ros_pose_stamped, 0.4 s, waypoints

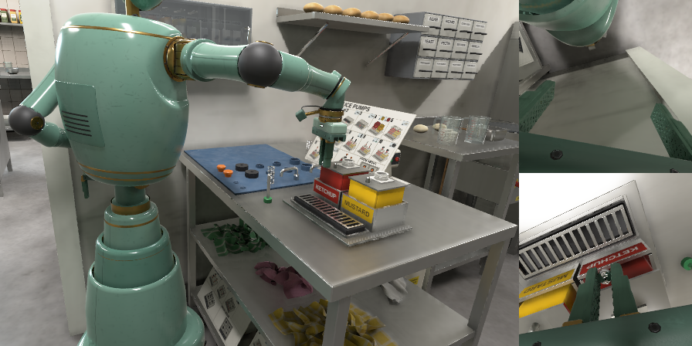R 207 -596 992, 0 1 -100, 64 77 1, 14. L 70 262 711, 1 2 -100, -53 85 1, 110. Base. Camera -723 -926 1271, 82 48 -32, 52 -85 5
right_pose: {position: {x: 0.2068, y: -0.5962, z: 0.9918}, orientation: {x: -0.342, y: -0.940, z: -0.004, w: 0.001}}
right_gripper: {position: 0.0140}
left_pose: {position: {x: 0.0699, y: 0.2625, z: 0.7108}, orientation: {x: -0.274, y: 0.962, z: 0.006, w: 0.007}}
left_gripper: {position: 0.1100}
base: {forward: 0.0000, left: 0.0000, turn_left: 0.000}

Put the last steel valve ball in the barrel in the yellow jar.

right_pose: {position: {x: 0.2121, y: -0.7152, z: 1.0338}, orientation: {x: -0.405, y: -0.914, z: -0.002, w: 0.000}}
right_gripper: {position: 0.0000}
left_pose: {position: {x: 0.0700, y: 0.2626, z: 0.7106}, orientation: {x: -0.274, y: 0.962, z: 0.007, w: 0.007}}
base: {forward: 0.0001, left: 0.0001, turn_left: 0.000}
